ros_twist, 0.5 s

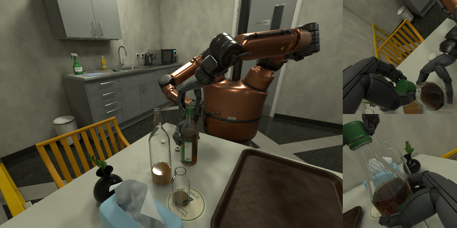R 591 -1 111, 60 76 -26, 79 -62 0, 59, tips 13 4 104, 18 75 105, 3 76 105, -11 75 102. L 587 -3 232, 1 0 -100, -14 99 0, 24, tips 13 -19 104, 17 -55 105, 3 -56 105, -10 -49 102. Camera 1037 244 426, -75 -54 -39, -58 82 -3

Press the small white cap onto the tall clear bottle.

right_twist: {linear: {x: 0.000, y: 0.000, z: 0.000}, angular: {x: 0.00, y: 0.00, z: 0.00}}
right_gripper: {position: 0.044}
right_thumb: {thumb_x: 0.000, thumb_y: 0.000, thumb_z: 0.000}
right_index: {index_x: 0.000, index_y: 0.000, index_z: 0.000}
right_middle: {middle_x: 0.000, middle_y: 0.000, middle_z: 0.000}
right_ring: {ring_x: 0.000, ring_y: 0.000, ring_z: 0.000}
left_twist: {linear: {x: -0.001, y: 0.004, z: -0.001}, angular: {x: 0.00, y: 0.00, z: -0.65}}
left_gripper: {position: 0.009}
left_thumb: {thumb_x: 0.000, thumb_y: 0.000, thumb_z: 0.000}
left_index: {index_x: 0.000, index_y: 0.000, index_z: 0.000}
left_middle: {middle_x: 0.000, middle_y: 0.000, middle_z: 0.000}
left_ring: {ring_x: 0.000, ring_y: 0.000, ring_z: 0.000}
